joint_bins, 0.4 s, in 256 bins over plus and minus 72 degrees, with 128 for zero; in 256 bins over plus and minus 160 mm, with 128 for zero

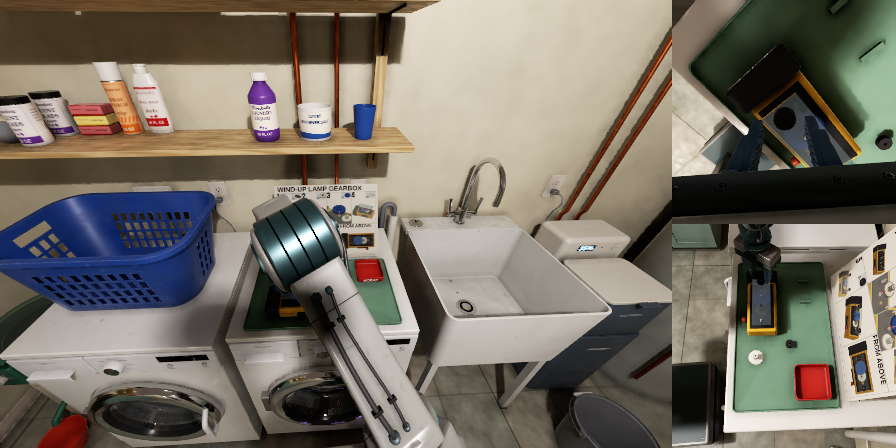R joints -43 39 -24 89 18 55 141, 563 255 121, 0 1 -100, 80 -60 0, 41. Torso joints 538. Base. Camera 11 143 717, 82 -7 -57, -9 -100 0

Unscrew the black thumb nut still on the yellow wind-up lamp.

129 131 129 129 130 124 127 84 128 128 128 128
